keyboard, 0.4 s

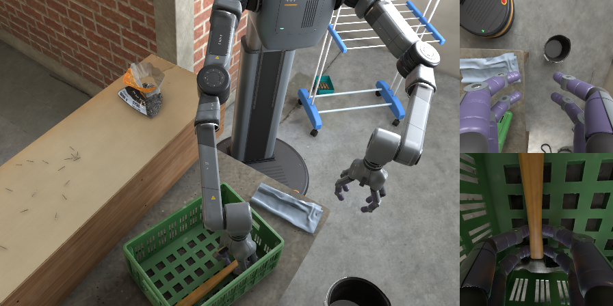R 113 1322 658, 6 100 -3, -65 7 76, 14, tips 22 -17 174, 22 16 174, -22 19 175, -22 -18 174. L 490 1154 817, 0 100 0, 85 0 -53, 59, tips 22 40 176, 22 -39 176, -22 -39 176, -22 39 176. Camera 1354, 5 76 65, 100 -7 0

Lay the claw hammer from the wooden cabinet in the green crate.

R> d1 f4 s1 x14 thumb 0 -18 9 index 0 27 17 middle 0 29 17 ring 0 -28 18
